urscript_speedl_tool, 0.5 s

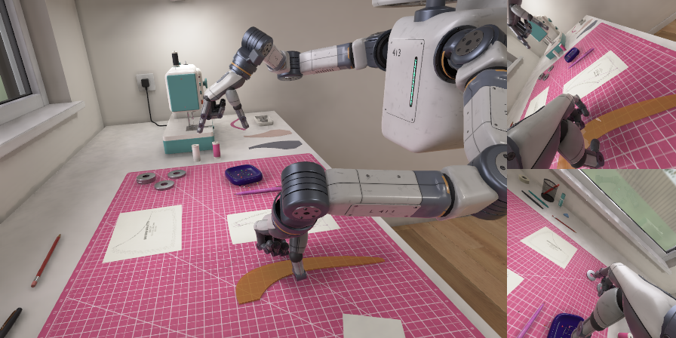R -93 215 838, 0 100 0, -99 0 -14, 72, tips 15 -12 123, 16 105 124, 6 44 75, -10 40 66, -22 39 60. L 41 384 487, 0 100 0, 26 0 -97, 28, tips 16 -17 107, 16 -77 107, 6 -44 74, -10 -40 66, -22 -39 59. Camera 391, -2 37 93, 100 6 0

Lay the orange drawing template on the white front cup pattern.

speedl(in_tool([0.000, 0.000, 0.000, 0.00, 0.00, 0.00]), a=5) # right
rq_move(64) # right
set_thumb([0.000, 0.000, 0.000]) # right
set_index([0.000, 0.000, 0.000]) # right
set_middle([0.000, 0.000, 0.000]) # right
set_ring([0.000, 0.000, 0.000]) # right
set_little([0.000, 0.000, 0.000]) # right
speedl(in_tool([0.000, -0.001, 0.017, 0.00, 0.00, 0.02]), a=5) # left
rq_move(182) # left
set_thumb([0.000, -0.005, 0.001]) # left
set_index([0.000, 0.004, 0.001]) # left
set_middle([0.000, 0.000, 0.000]) # left
set_ring([0.000, 0.000, 0.000]) # left
set_little([0.000, 0.000, 0.000]) # left
